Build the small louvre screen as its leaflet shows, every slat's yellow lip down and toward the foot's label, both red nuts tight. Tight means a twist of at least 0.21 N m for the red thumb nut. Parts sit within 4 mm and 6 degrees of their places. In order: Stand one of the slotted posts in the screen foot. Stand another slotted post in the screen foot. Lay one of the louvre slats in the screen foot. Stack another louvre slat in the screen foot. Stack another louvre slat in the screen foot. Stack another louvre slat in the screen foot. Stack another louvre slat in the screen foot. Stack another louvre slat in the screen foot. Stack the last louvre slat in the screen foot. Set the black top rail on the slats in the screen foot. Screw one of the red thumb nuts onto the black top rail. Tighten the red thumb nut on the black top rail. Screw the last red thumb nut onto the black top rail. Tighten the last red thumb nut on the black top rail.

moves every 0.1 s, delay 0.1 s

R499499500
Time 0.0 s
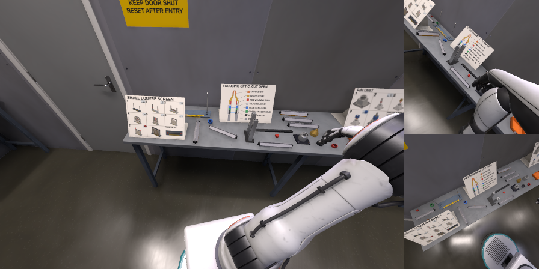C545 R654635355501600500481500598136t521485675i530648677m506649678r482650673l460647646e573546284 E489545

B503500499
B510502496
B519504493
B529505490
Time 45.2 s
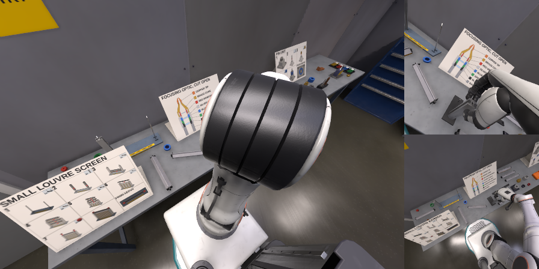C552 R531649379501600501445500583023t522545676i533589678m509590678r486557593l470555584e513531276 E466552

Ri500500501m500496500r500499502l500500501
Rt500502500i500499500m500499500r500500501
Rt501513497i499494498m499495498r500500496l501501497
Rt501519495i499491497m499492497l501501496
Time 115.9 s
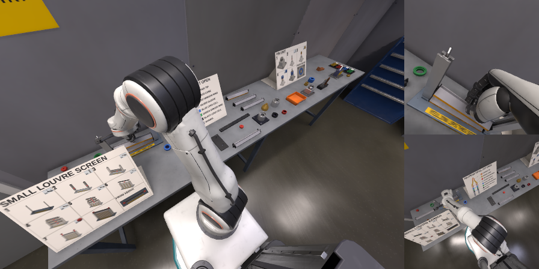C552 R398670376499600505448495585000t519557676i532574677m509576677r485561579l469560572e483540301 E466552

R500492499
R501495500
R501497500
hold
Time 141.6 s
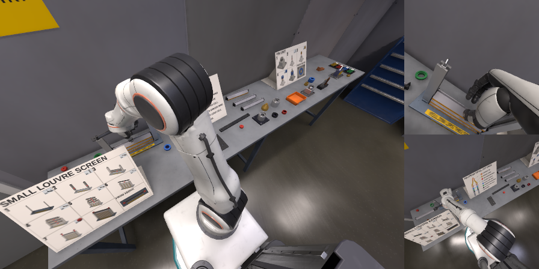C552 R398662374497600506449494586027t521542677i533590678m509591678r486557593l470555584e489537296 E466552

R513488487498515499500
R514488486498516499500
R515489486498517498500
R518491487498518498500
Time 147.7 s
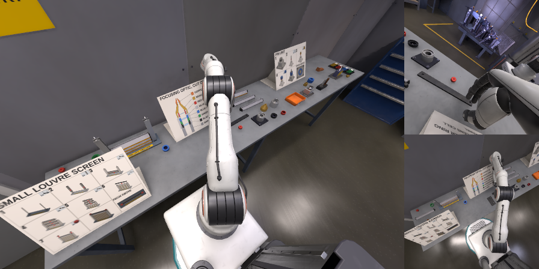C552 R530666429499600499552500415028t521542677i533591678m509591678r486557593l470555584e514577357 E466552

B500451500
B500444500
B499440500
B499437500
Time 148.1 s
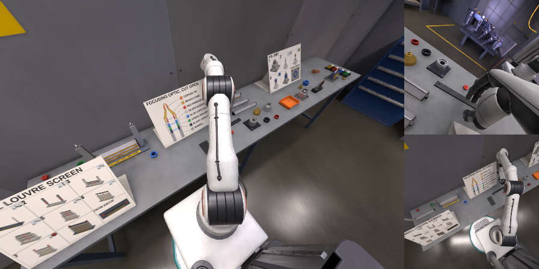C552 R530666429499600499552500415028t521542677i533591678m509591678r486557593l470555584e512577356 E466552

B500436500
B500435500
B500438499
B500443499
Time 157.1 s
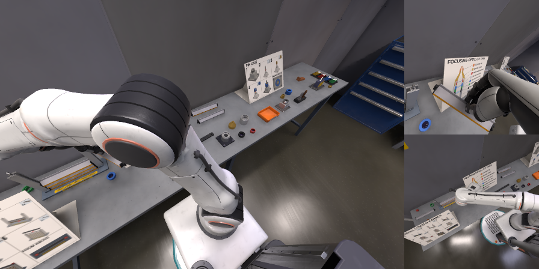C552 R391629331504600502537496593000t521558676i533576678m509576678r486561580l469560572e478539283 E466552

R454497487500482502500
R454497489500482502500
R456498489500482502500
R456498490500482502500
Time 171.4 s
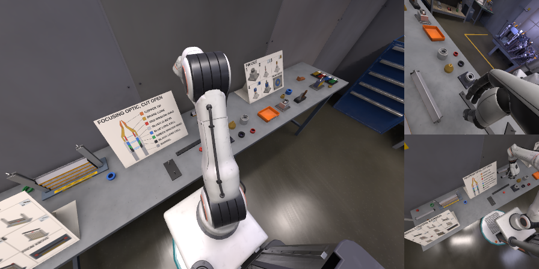C552 R500658412487599508579515441025t521543677i534590678m509589678r486557594l470555584e501549329 E466552

R530507535502514502500
R525510533502514501500
R519515532502514501500
R513522530502513501500
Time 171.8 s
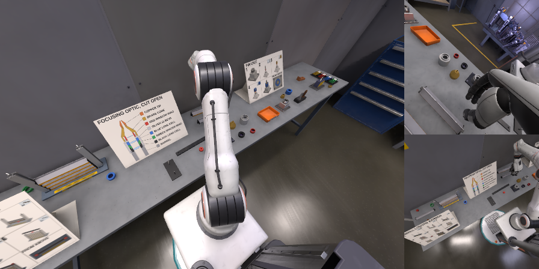C552 R513663430487598512561518423025t521543677i534590678m509589678r486557594l470555584e507564346 E466552

R509527527502511500500
R505528520503508500500
R502527511503504501500
R501522504502502500500
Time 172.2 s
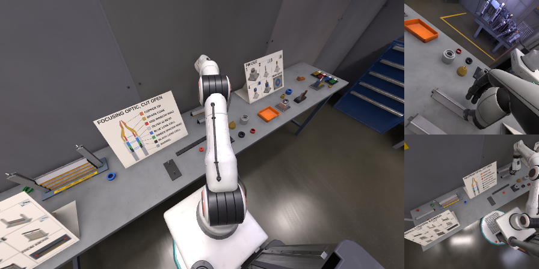C552 R516676439488598515551519416025t521543677i534590678m509589678r486557594l470555584e509578356 E466552

R500514500
R499507499
hold
hold
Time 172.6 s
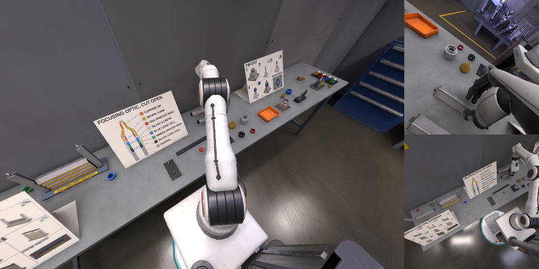C552 R516680439489598516550519416025t521543677i534590678m509589678r486557594l470555584e509580357 E466552

hold
hold
R499499499
R498499498
hold
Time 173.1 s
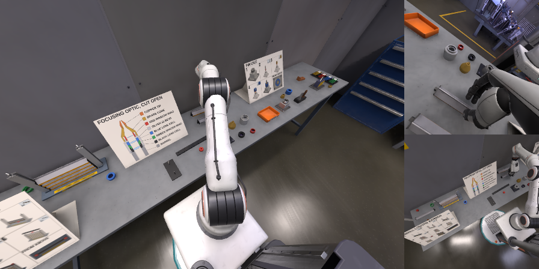C552 R516680439489598516550520416025t521543677i534590678m509589678r486557594l470555584e508580357 E466552

hold
hold
R500500499t500505500i500496500m500495500
R500502499
R500505500i500495500
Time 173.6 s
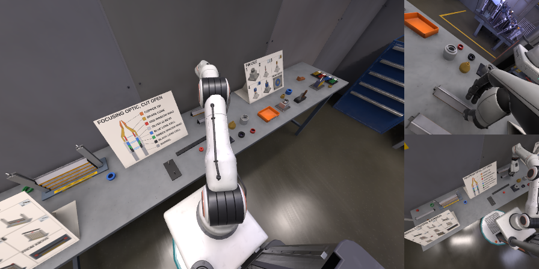C552 R515680439489598516550520416022t521544677i534589678m509588678r486557594l470555584e508580357 E466552

R500506501t500506499i499498500
R500507500t500501500i500499500
R501506500
R501505499t500498500
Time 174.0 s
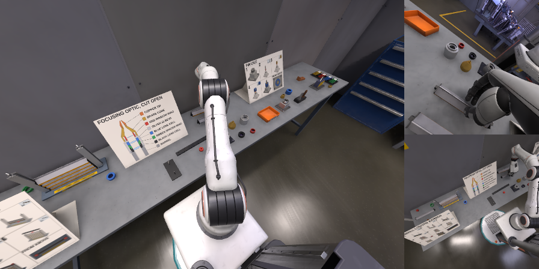C552 R515683440489598516550519416012t521551677i534584678m509584678r486557594l470555584e508582358 E466552

R500503499
hold
hold
hold
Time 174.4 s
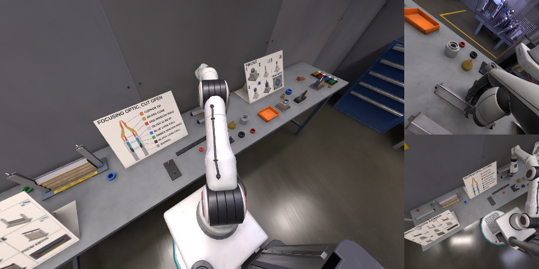C552 R515685440489598516550520416014t521549677i534584678m509584678r486557594l470555584e508583358 E466552

Rt500505500i500495500m500495500
hold
Rt500505500i500495500m500499500
Rt500505500i500495500m500502500
Rt500499500i500495500
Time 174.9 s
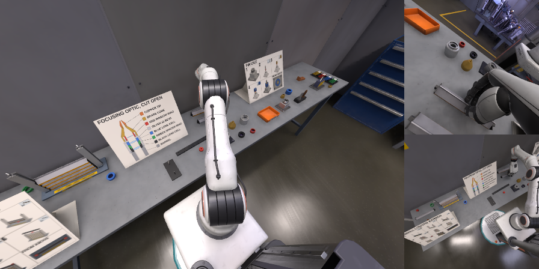C552 R515685440489598516550520416005t521554677i534578678m509581678r486557594l470555584e508582358 E466552

Rt500501500i499499500m500499500
Rt501507498i499498499m500496499r500501499l500501499
Rr500501497l500501497
Rt501508498i499497499m500497499r500500496
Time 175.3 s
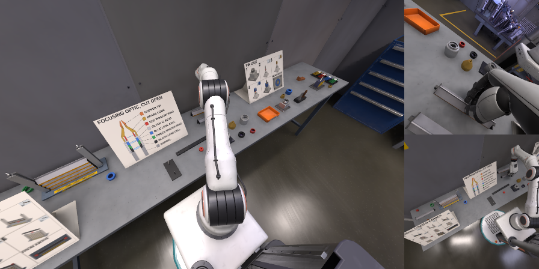C552 R515685440489598516550519416002t522555677i534577678m509580678r486557592l470556583e508582358 E466552

R500500499t500506498r500501496l500500497
hold
hold
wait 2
R500500499
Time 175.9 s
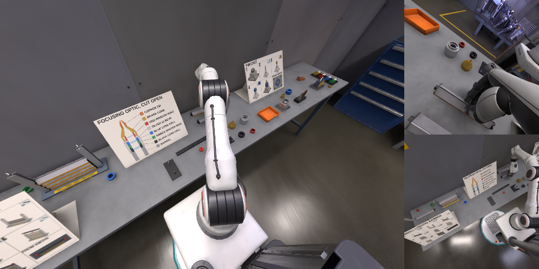C552 R515685440489598516550519416001t521555676i533576678m509580678r486558588l469556580e508582358 E466552

R500499499
R500498499
R500496499
R501494498t500506498i500497499m499497499r500500499l501501499
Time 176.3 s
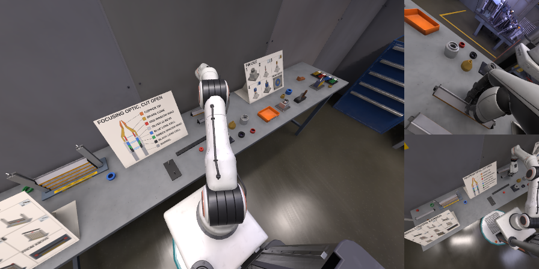C552 R515684440489598516550519416000t521557676i533576678m509579677r486558588l469556580e508582358 E466552

R501491497t501506498r500500498l501501498
R501488497t501507498i499496499
R501486497t501508497i499496498m500497498r499501498l500500498
R501489497t501509497i499495498m500496498r499501498
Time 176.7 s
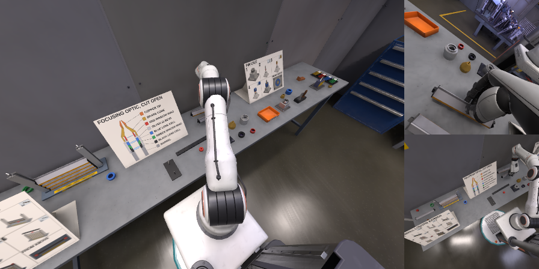C552 R516680439489598516550520416000t521558676i533576678m509578677r486558586l470557578e509579356 E466552

R501492498t501510497i499495498r500501498l500501498
R501495498t501510497i499494498m500495498r500501498
Rt501511497r500501498
Rt501512496i498493497m499494497r500501498l501500499
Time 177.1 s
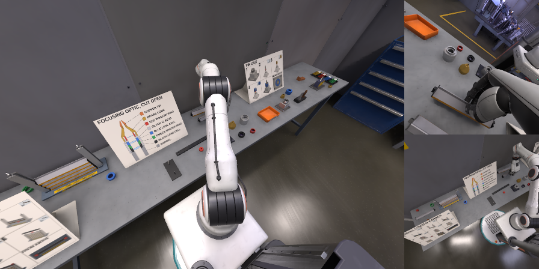C552 R516678438489598516550520416000t521558676i534576678m509578677r486559584l469558576e509578356 E466552

hold
Rt501514495i498492497m499493497r500501498l500501498
hold
Rt502516495i498491497m500492497r499501498l500501498
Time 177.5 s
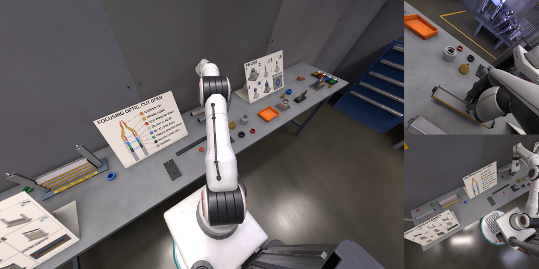C552 R516678438489598516550519416000t521558676i533576678m508578677r486561582l469559574e509578356 E466552

R499496496500499500500
R497492492500498500500
R495485487499495500500
R493479483499493499500
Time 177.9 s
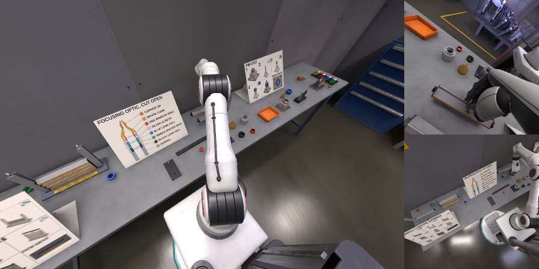C552 R515676436488598516552519417000t521559676i533576678m509578677r485561581l469559573e509576354 E466552

R491474478499491499500t502516494i498490496m499492496r500500498l500500499
R489471473498490499500
R486471471498489498500
R482473469498487498500
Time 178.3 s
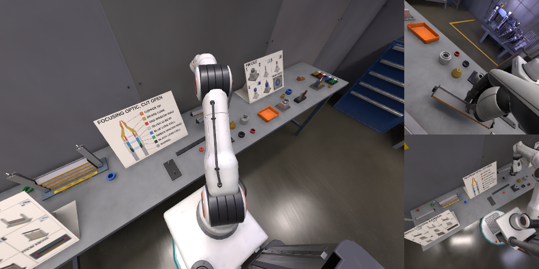C552 R512665426488598513564518425000t521559676i534576678m508578677r486561579l468559572e506563345 E466552

R478477466497486498500
R474481464497484497500
R471485463498483497500
R470487463498483497500
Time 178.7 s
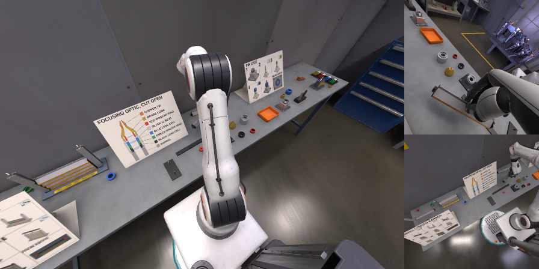C552 R500655410489599508582513444000t521559676i534576678m508578677r486561579l468559572e501548328 E466552

R468487462498482498500
R468486463498482498500
R469486463498482498500
R471486464498483498500
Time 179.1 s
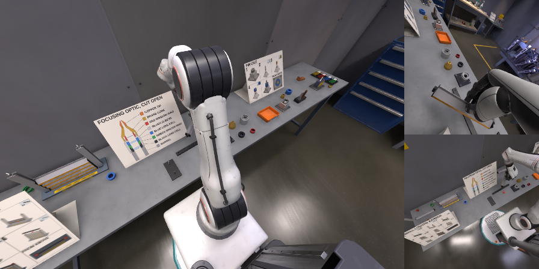C552 R488650396491599504593510466000t521559676i534576678m508578677r486561579l468559572e499541316 E466552

R471486465498483498500
R471487466498483498500
R468488466499482498500
R466489467499482499500
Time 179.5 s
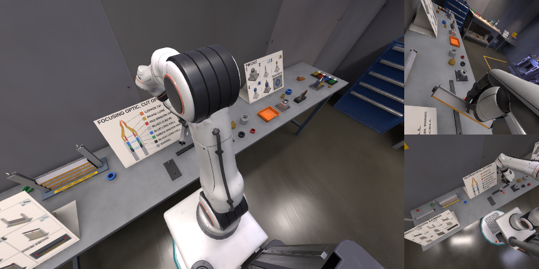C552 R473644378494600500600506496000t521559676i534576678m508578677r486561579l468559572e499535300 E466552

R464490469499483499500
R463491471499483499500
R461491473499483499500
R462492474500482500500
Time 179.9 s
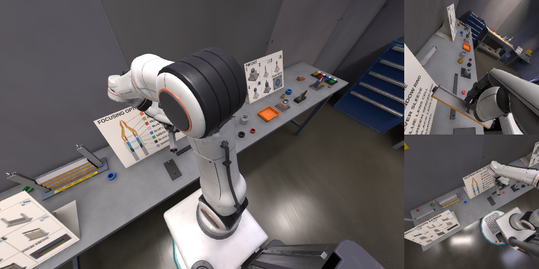C552 R457640365498600499597502523000t521559676i534576678m508578677r486561579l468559572e498534292 E466552

R463492475500482500500
R463491475500483500500
R462491477500483500500
R462491478500482500500
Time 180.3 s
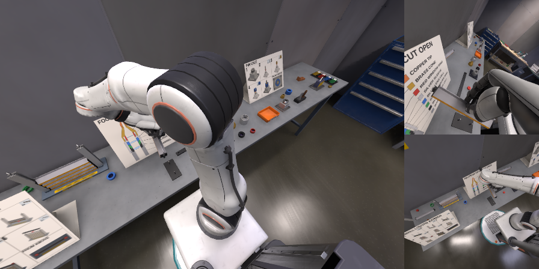C552 R440637355500600499587500548000t521559676i534576678m508578677r486561579l468559572e497534288 E466552

R461491479500482500500
R461490478499482500500
R461490477500482500500
R463491477500483501500
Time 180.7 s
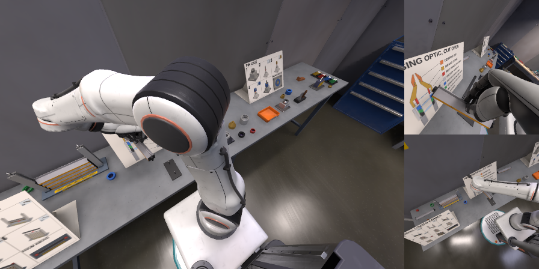C552 R423633345502600500571498570000t521559676i534576678m508578677r486561579l468559572e493534286 E466552

R462491475500482501500
R462491475500482500500
R460492478500483500500
R457492483500483501500t501515494r500501500
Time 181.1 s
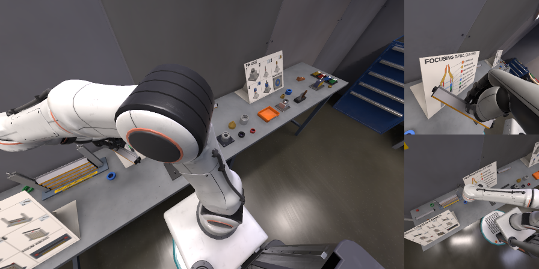C552 R405629335504600502549497587000t521559676i534576678m508578677r486561579l468559572e487536284 E466552

R457493487500483502500
R457494489500483502500
R455495491500482501500
R455495492500483501500
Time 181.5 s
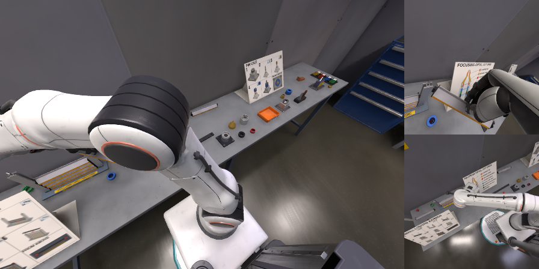C552 R385627329504600503524496597000t521558676i533575678m508578677r486561579l468559572e479539282 E466552

R455495491500483502500
R455496489501483502500
R455496488501483502500
R456495489501482502500
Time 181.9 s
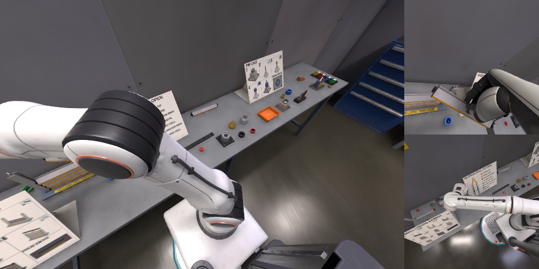C552 R364626324503600505499495600000t521558676i533575678m508578677r486561579l468559572e469544281 E466552

R457495492500482502500
R458495497500483502500
R463497505500485502500
R466498511501485502500
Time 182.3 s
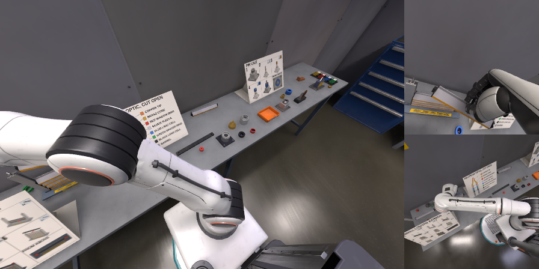C552 R348624322503600506476495597000t521558676i533575678m508578677r486561579l468559572e463548281 E466552

R467499515500485502500
R469500515500486502500
R477504512500490502500
R485509508500493503500
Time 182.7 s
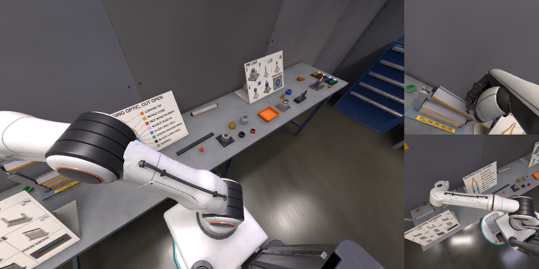C552 R332625327502600507454495589000t521558676i533575678m508578677r486561579l468559572e454556285 E466552

R493512504
R499512502
R501511502
R501509502
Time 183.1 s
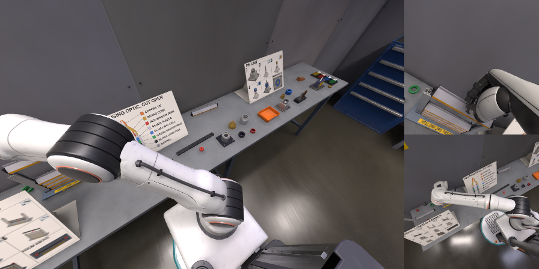C552 R330631328500600507452494587000t521558676i533575678m508578677r486561579l468559572e453557286 E466552

R501505501
R502503500
hold
hold
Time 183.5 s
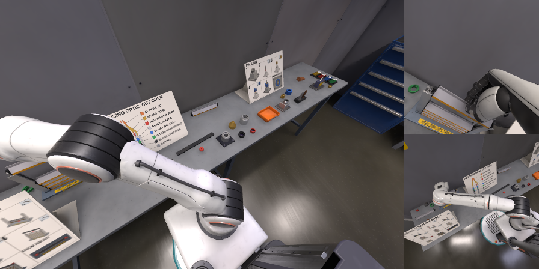C552 R330633328499600507452494588000t521558676i533575678m508578677r486561579l468559572e453557286 E466552

R501498500
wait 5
R503498501
R504498501
hold
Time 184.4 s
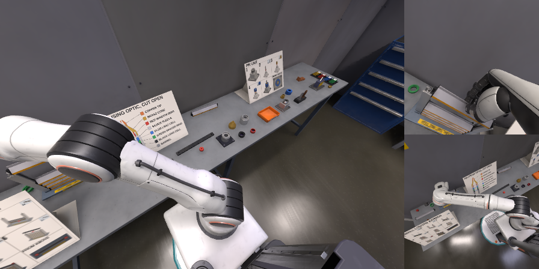C552 R330633329499600507452494588000t521558676i533575678m508578677r486561579l468559572e453557286 E466552

hold
R501499500501500500500
hold
R501500499501499500500
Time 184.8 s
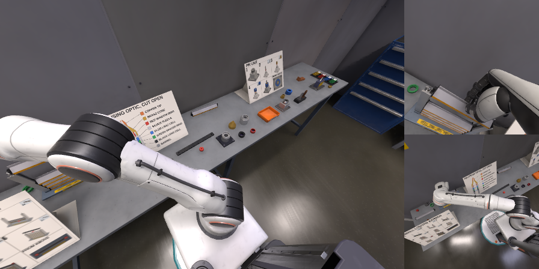C552 R330634329499600507452493587000t521558676i533575678m508578677r486561579l468559572e453557286 E466552

R500501499502499500500
R500502499
R500502499501500500500
R501503499
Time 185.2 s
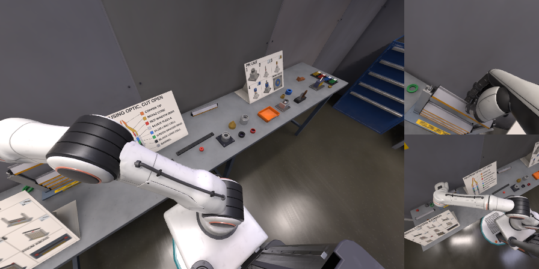C552 R329635329499600509451491587000t521558676i533575678m508578677r486561579l468559572e453558285 E466552

R501503499
R501503500
R502503501t501515495m500491495
R502503501
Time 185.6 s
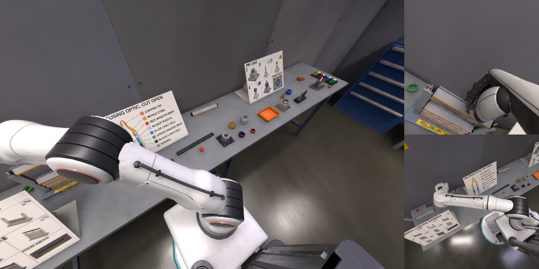C552 R329637329499600510451491587000t521558676i533575678m508578677r486561579l468559572e452558285 E466552

R502502500
hold
hold
hold
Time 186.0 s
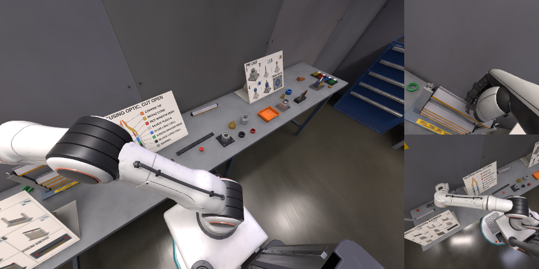C552 R329638329499600510451491587000t521558676i533575678m509577677r486561579l468559572e452558285 E466552

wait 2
R502500500
R502502500
R501505500
R500507500
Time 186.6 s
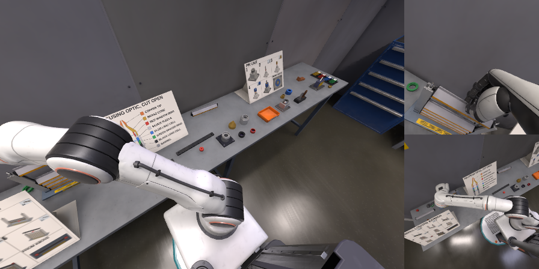C552 R329640329499600510451491587000t521558676i533575678m509577677r486561579l468559572e452558285 E466552

R501510500499500500500
R501512500
R502514500
R502514499
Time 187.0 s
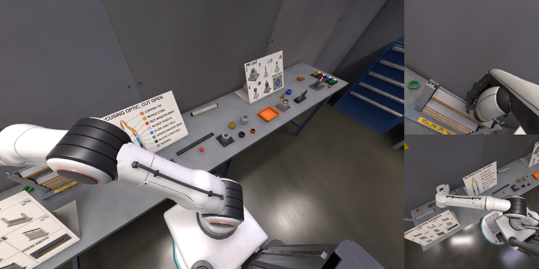C552 R329645329500600509451492587000t521558676i533575678m509577677r486561579l468559572e451560286 E466552

R502512499499500500500
R502508499
R502505500
R502502500
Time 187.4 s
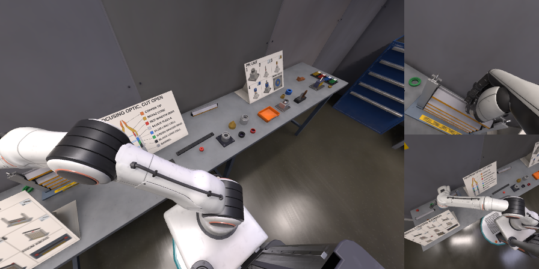C552 R329650329500600508451493587000t521558676i533575678m509577677r486561579l468559572e450561286 E466552

R501500500
R500500500
hold
R501500499
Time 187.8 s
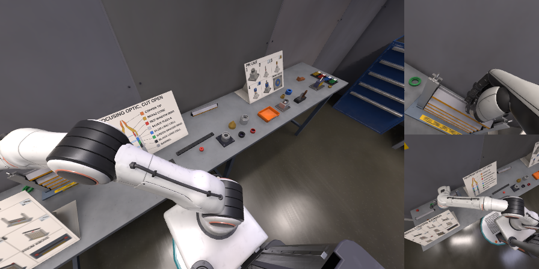C552 R329651329500600508451493587000t521558676i533575678m509577677r486561579l468559572e449561286 E466552

R501499499
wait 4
R501498499
hold
hold
Rt501512496i498493497m499494497
Rt500504499i499498499m500498499
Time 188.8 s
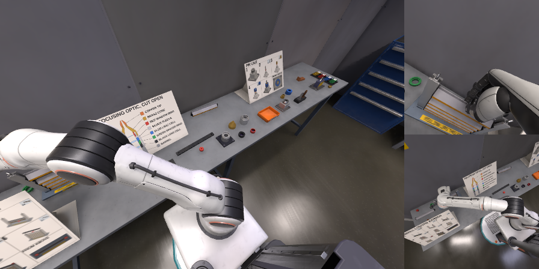C552 R329651329500600508451493587000t520558676i533575678m509577677r486561579l468559572e449561286 E466552

Rt500499500i500501500m500501500
Rt500499500i500501500m500501500
Rt500498500i500502500m500502500
R501499500t500498500i500502500m500502500
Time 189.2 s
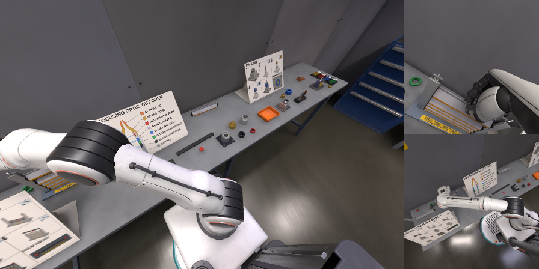C552 R329651329500600508451493587000t520556676i533577678m509579677r486561579l468559572e449561286 E466552

R501499500t501494500i500507500m500506500r500499502l500499502
Rt501494500i500507500r500495505l502496504
Rt501495500m500503501r500499507l501499506
Rm500501501r500499505l501499504
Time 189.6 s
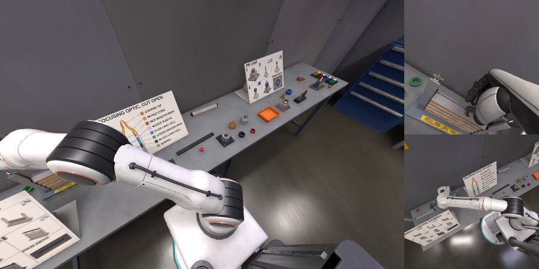C552 R328651329500600508451493587013t521550676i533584678m509584677r486558583l469556575e449562286 E466552

Rl500501505
Rt500499500r500500503
Rr500500503l500500504
Rr500500503
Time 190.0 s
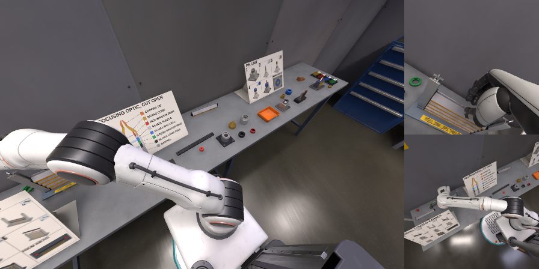C552 R328651329500600508451493587015t521548676i533585678m509585678r486558588l469557581e449562286 E466552

Rr500500503
Rr500500503l501499501
Rl501499501
Rt500501500i501499500m500499500r500499502l501499501
R503496499t501503499i500499500m500498499r500499501
